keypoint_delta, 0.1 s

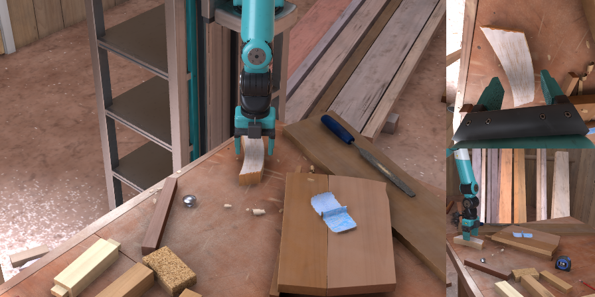R 77 1083 1470, 0 100 0, 100 0 -5, 68. Camera 1137, 0 60 80, 100 0 0

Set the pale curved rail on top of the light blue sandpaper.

R500521500500500500500500500
